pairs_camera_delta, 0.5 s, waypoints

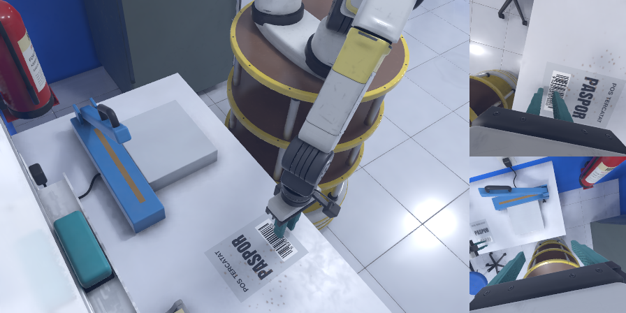R -145 -429 852, -7 62 78, -57 -67 48, 110. L 116 167 938, -6 62 78, -80 44 -41, 24. Camera 856, 7 -62 -78

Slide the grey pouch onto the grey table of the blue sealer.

R: position x=+0 y=+0 z=+0 rotation rx=-0.1 ry=+0.0 rz=+0.0 | L: position x=-1 y=+8 z=+12
